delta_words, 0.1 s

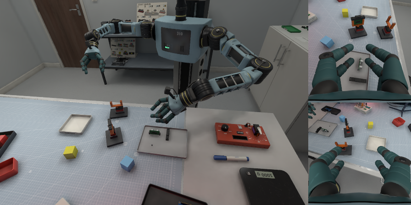R -365 392 807, 10 57 -82, -99 0 -12, 75, tips 19 -46 131, 19 46 131, -19 46 131, -19 -46 131. L -21 471 502, -83 55 5, 2 -5 100, 25, tips 19 21 131, 19 -21 131, -19 -21 131, -19 21 131. Base. Camera 616, -4 63 78, 100 6 0

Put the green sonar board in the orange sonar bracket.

R left 6 down 5 away 4 tipaway 0 close 1t500500500i500500500m500500500r500500500 L left 15 down 57 away 8 tipnear 2 cw 6 tipleft 1 open 4t500502500i500498501m500498501r500502501 B500500500
